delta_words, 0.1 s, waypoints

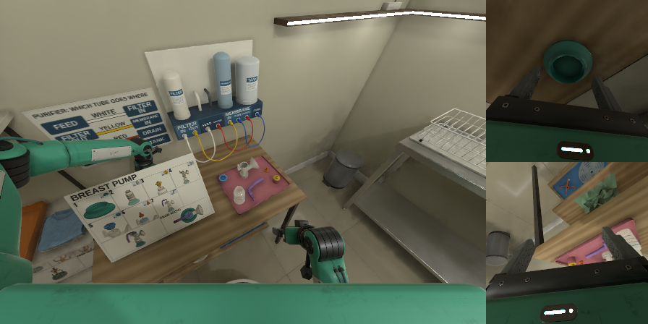R 177 618 225, -12 88 46, -99 -12 -3, 110. L -460 666 481, -10 98 -18, 87 0 -49, 84. Base. Camera 1498, 0 73 68, 100 0 0

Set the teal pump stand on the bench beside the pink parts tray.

R right 0 tipaway 0 L left 3 down 14 near 4 tipaway 0 B500500500
